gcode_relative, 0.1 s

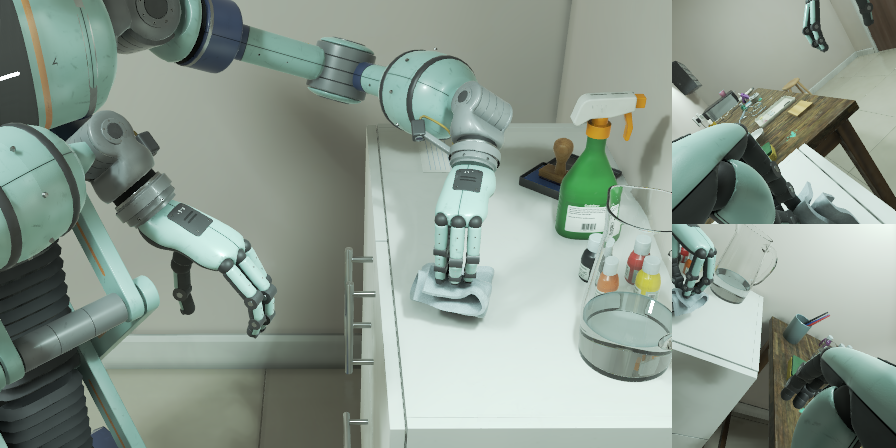R 453 40 139, 8 4 -100, 90 42 9, 76, tips 15 2 124, 21 92 126, 4 92 125, -12 93 121. L 524 339 77, 13 -23 -96, -50 82 -26, 0, tips 14 -35 125, 22 -50 126, 4 -50 125, -13 -47 122. Camera 1137 -483 765, -60 61 -52, 71 70 0

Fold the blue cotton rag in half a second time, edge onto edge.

T2 G91 G1 X-3.4 Y3.7 Z-0.6 A-1.8 B-1.1 C0.2 S0.0
